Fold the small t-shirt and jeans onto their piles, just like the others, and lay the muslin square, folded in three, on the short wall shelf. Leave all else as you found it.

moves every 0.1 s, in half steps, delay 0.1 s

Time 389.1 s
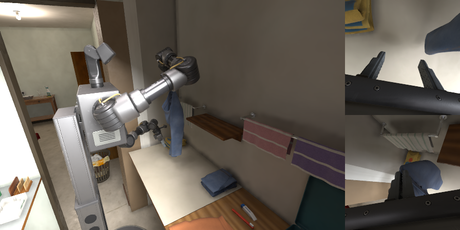C520 R494554547511567574580538454003e514520443 L471687583536593508522500402070e404648531

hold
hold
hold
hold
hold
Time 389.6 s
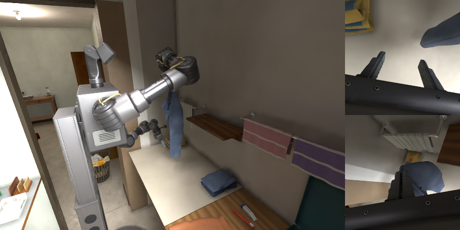C520 R494554547511567574580538454003e514520443 L471687583536593508522500402070e404648531

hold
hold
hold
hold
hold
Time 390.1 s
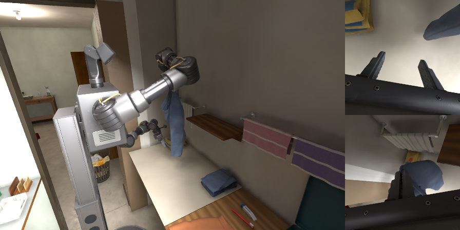C520 R494554547511567574580538454003e514520443 L471687583536593508522500402070e404648531

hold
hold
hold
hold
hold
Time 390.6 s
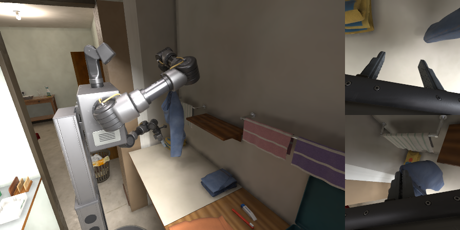C520 R494554547511567574580538454003e514520443 L471687583536593508522500402070e404648531

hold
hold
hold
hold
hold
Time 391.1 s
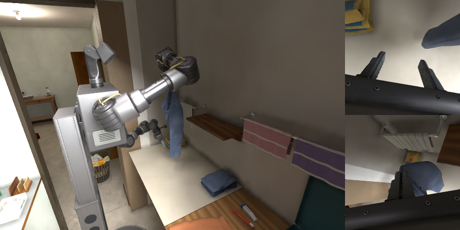C520 R494554547511567574580538454003e514520443 L471687583536593508522500402070e404648531

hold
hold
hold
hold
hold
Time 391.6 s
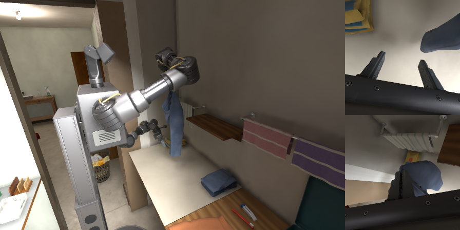C520 R494554547511567574580538454003e514520443 L471687583536593508522500402070e404648531

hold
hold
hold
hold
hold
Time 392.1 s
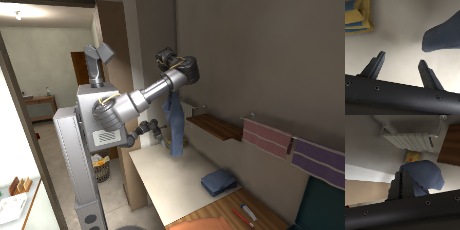C520 R494554547511567574580538454003e514520443 L471687583536593508522500402070e404648531

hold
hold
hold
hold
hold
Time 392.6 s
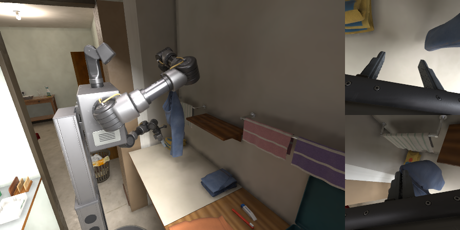C520 R494554547511567574580538454003e514520443 L471687583536593508522500402070e404648531

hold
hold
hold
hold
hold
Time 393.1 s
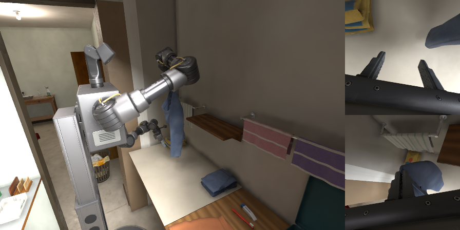C520 R494554547511567574580538454003e514520443 L471687583536593508522500402070e404648531

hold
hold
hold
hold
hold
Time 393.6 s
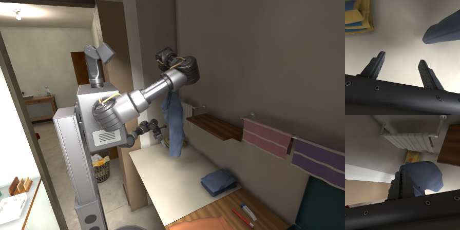C520 R494554547511567574580538454003e514520443 L471687583536593508522500402070e404648531

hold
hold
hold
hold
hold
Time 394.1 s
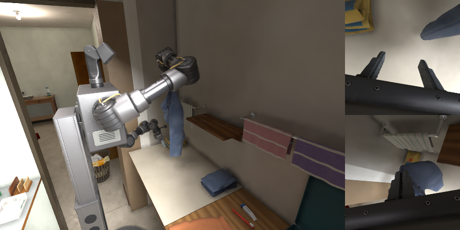C520 R494554547511567574580538454003e514520443 L471687583536593508522500402070e404648531

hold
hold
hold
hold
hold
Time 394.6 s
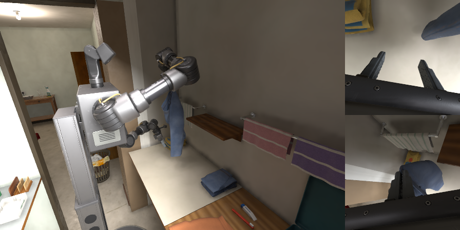C520 R494554547511567574580538454003e514520443 L471687583536593508522500402070e404648531

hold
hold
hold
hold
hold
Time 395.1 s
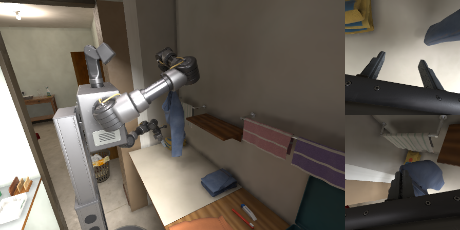C520 R494554547511567574580538454003e514520443 L471687583536593508522500402070e404648531

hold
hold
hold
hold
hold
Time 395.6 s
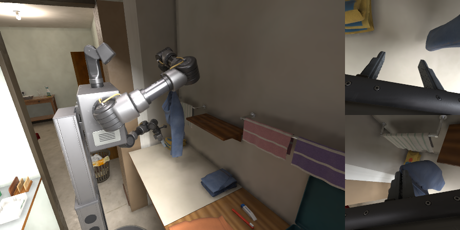C520 R494554547511567574580538454003e514520443 L471687583536593508522500402070e404648531

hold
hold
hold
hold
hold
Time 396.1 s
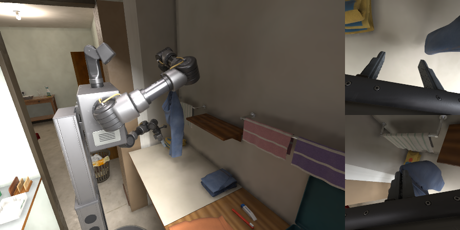C520 R494554547511567574580538454003e514520443 L471687583536593508522500402070e404648531

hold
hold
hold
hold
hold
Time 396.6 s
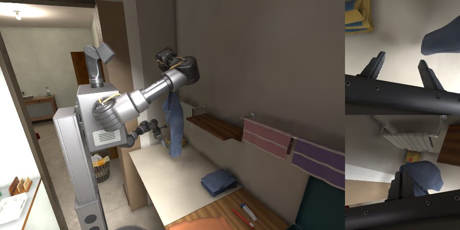C520 R494554547511567574580538454003e514520443 L471687583536593508522500402070e404648531

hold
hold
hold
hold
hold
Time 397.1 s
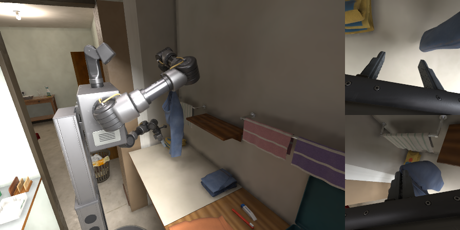C520 R494554547511567574580538454003e514520443 L471687583536593508522500402070e404648531

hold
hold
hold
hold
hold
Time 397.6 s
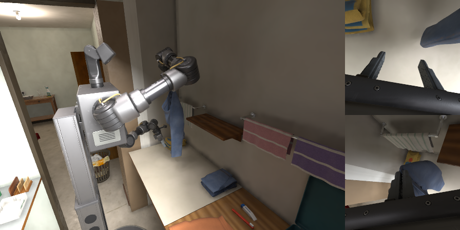C520 R494554547511567574580538454003e514520443 L471687583536593508522500402070e404648531

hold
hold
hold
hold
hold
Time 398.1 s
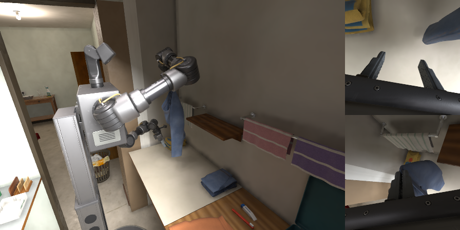C520 R494554547511567574580538454003e514520443 L471687583536593508522500402070e404648531

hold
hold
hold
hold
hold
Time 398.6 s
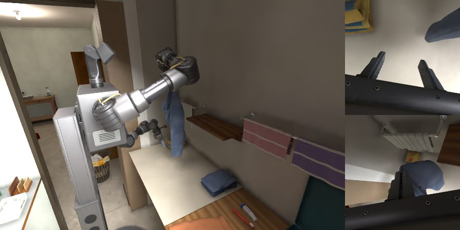C520 R494554547511567574580538454003e514520443 L471687583536593508522500402070e404648531

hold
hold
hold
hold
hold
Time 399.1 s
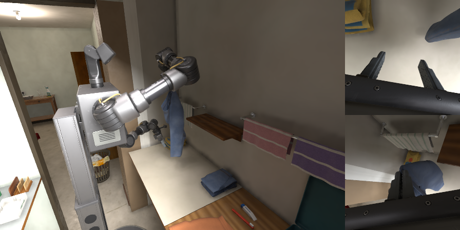C520 R494554547511567574580538454003e514520443 L471687583536593508522500402070e404648531

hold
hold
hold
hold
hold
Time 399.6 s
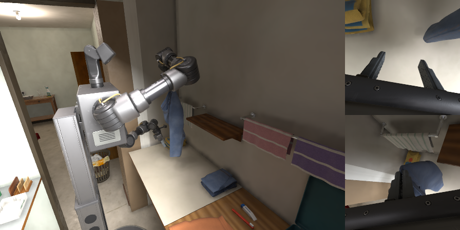C520 R494554547511567574580538454003e514520443 L471687583536593508522500402070e404648531

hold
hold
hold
B500500508
B500500523
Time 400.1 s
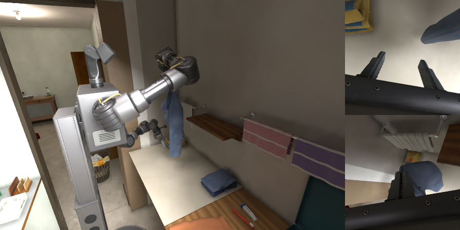C520 R494554547511567574580538454003e515520444 L471687583536593508522500402070e404648531

L497500501 B500500542
B500500556
R494500508 L496502504 B500500564
L496500503 B500500565
R497498501 B499500558
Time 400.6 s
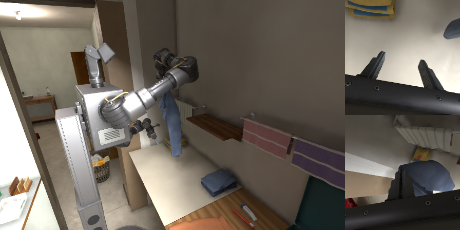C520 R478555564498567574587538468003e516520468 L449687595534593514538500408070e391648533

B499500545
B499500527
R504496493 L504498496
R505498494
hold
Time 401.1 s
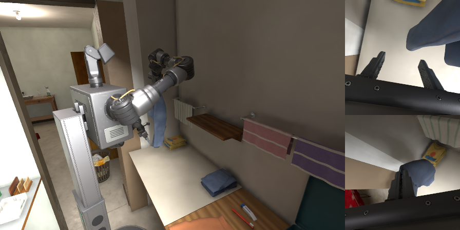C520 R466554574490567574590538478003e514520479 L433687601533593518548500412070e384648532

hold
hold
hold
hold
hold
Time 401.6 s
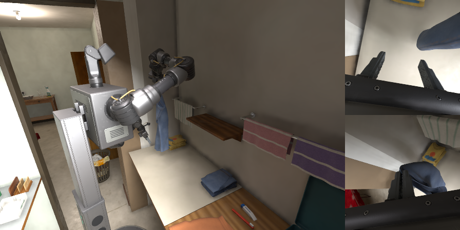C520 R466554573490567574590538478003e515520479 L433687601533593518548500412070e384648532

hold
hold
hold
hold
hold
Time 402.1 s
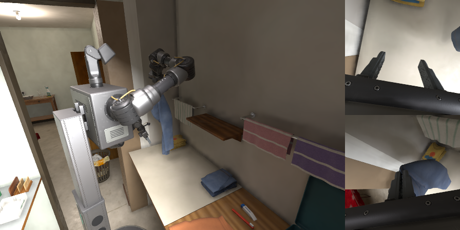C520 R466554573490567574590538478003e515520479 L433687601533593518548500412070e384648532

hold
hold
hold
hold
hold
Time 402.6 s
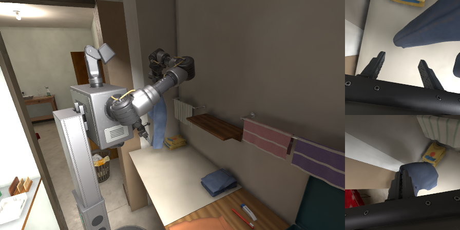C520 R466554573490567574590538478003e515520479 L433687601533593518548500412070e384648532

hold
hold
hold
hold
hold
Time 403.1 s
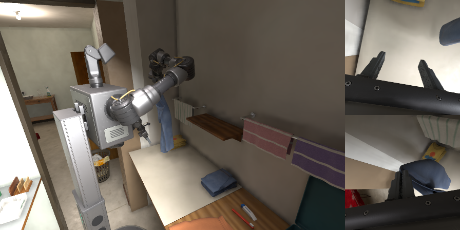C520 R466554573490567574590538478003e515520479 L433687601533593518548500412070e384648532

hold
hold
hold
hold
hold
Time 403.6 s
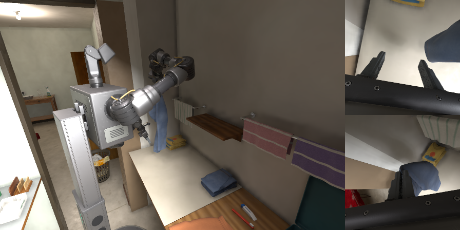C520 R466554573490567574590538478003e515520479 L433687601533593518548500412070e384648532

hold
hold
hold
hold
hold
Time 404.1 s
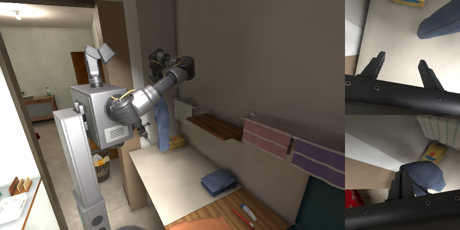C520 R466554573490567574590538478003e515520479 L433687601533593518548500412070e384648532

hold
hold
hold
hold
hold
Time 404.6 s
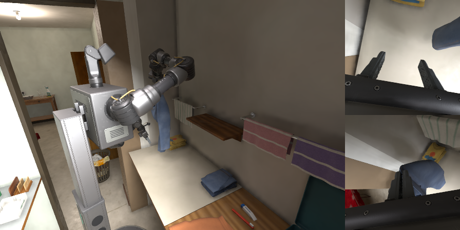C520 R466554573490567574590538478003e515520479 L433687601533593518548500412070e384648532

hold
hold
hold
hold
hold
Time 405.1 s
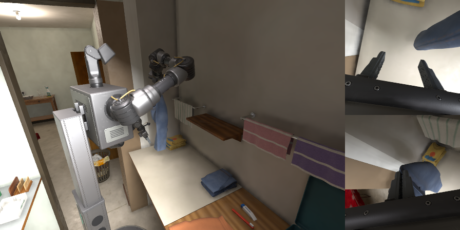C520 R466554573490567574590538478003e515520479 L433687601533593518548500412070e384648532

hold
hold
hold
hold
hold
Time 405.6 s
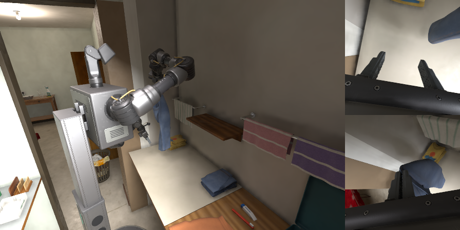C520 R466554573490567574590538478003e515520479 L433687601533593518548500412070e384648532

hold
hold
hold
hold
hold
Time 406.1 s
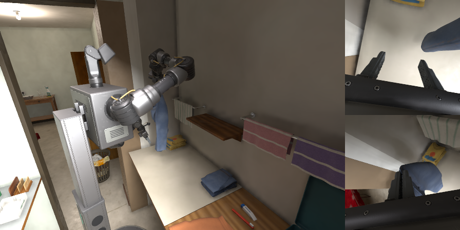C520 R466554573490567574590538478003e515520479 L433687601533593518548500412070e384648532

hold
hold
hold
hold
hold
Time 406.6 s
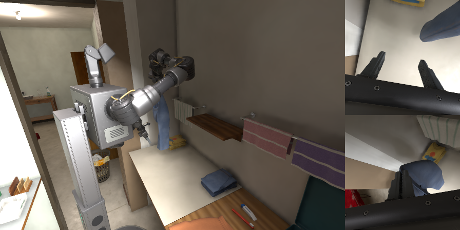C520 R466554573490567574590538478003e515520479 L433687601533593518548500412070e384648532

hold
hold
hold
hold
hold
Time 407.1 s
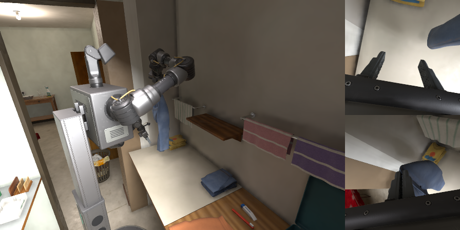C520 R466554573490567574590538478003e515520479 L433687601533593518548500412070e384648532

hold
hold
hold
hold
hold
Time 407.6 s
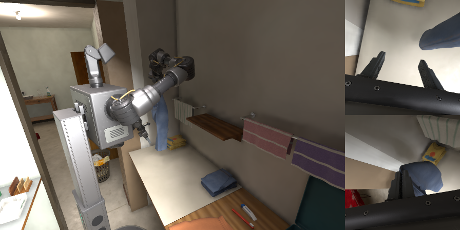C520 R466554573490567574590538478003e515520479 L433687601533593518548500412070e384648532

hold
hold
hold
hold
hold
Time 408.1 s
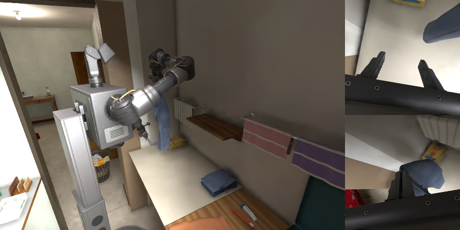C520 R466554573490567574590538478003e515520479 L433687601533593518548500412070e384648532

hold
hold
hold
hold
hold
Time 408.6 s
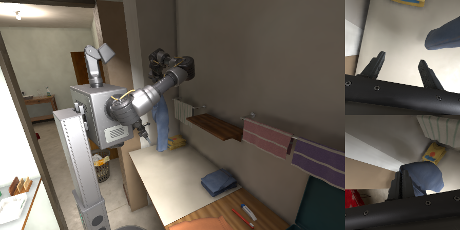C520 R466554573490567574590538478003e515520479 L433687601533593518548500412070e384648532

R495500502 L494504495498496499497
R490502506 L488508492497490496504
R485504508502502501500 L479512487496484496500
R481506511501502503500 L473514487496482496495
R478508513501502503500 L469518482496478494500
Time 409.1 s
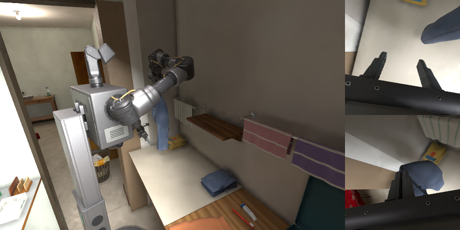C520 R464555574490567574590538478003e513520481 L431689599533593518555497416060e381650529

R475508514501502503500 L468522479496476494495
R474508516503502504500 L466524479495474493500
R473506518 L464526478493472492495
R473508518503502504500 L462526477493472492500
R475508519 L461528476493472492495
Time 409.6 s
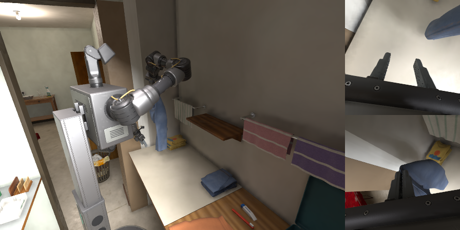C520 R458557578489566574588541477003e509522487 L423695594534592521571490431049e366652521

R472508520503502504500 L463526475493472492500
R474506521 L462526477493472492496
R473506518501502503500 L466524479495472493500
R477508515501502503500 L467522481495474493496
R478506513 L470518483496478494500
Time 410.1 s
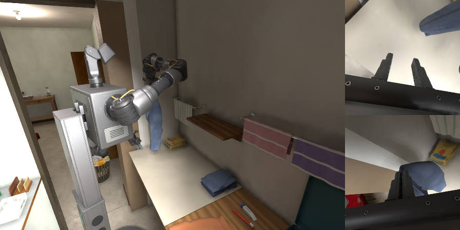C520 R452560583489565575587543475003e504523492 L414701588534591524585481450036e354652512

R482504513 L474514485496480494500
R487502509502500501500 L480512486497484496500
R490502506 L485510490497488496500
R495502502501502503500 L492506494
R497500501 L497502496498498499503
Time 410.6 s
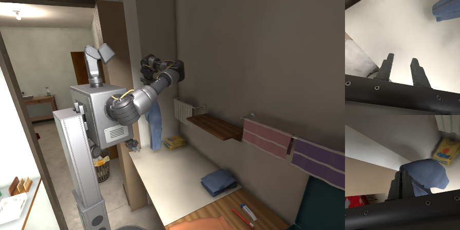C520 R448561586489564576586544475003e502524495 L408704585535590526590476463036e351651507

hold
hold
L500498500502500501496
hold
L500500500500500500500
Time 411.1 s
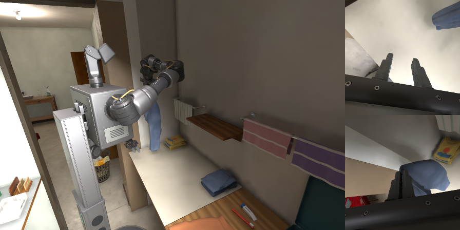C520 R448561586488564576586545475003e502524495 L408704585534590526590476463037e350651506

L500500500
hold
hold
hold
hold
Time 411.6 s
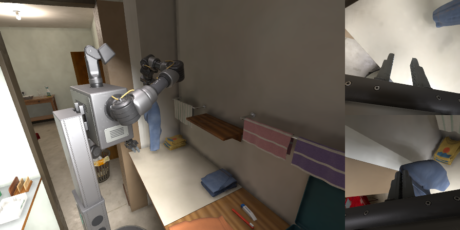C520 R448561586488565576586545475003e502524495 L408705585534590526590476463035e351651507

hold
hold
hold
hold
hold
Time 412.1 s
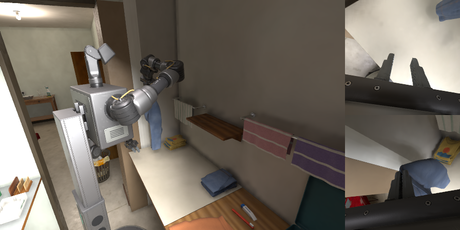C520 R448561586489564576586545475003e502524495 L408705585534590526590476463035e351651507

hold
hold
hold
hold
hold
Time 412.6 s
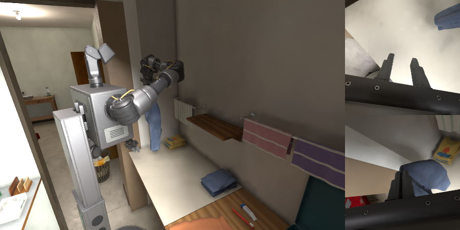C520 R448561586489564576586545475003e502524495 L408705585534590526590476463035e351651507

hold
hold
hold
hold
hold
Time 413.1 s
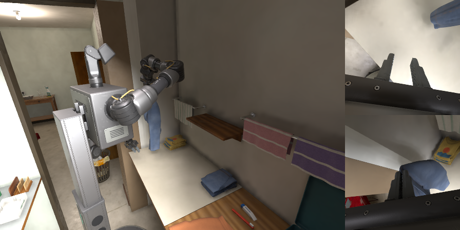C520 R448561586489564576586545475003e502524495 L408705585534590526590476463035e351651507

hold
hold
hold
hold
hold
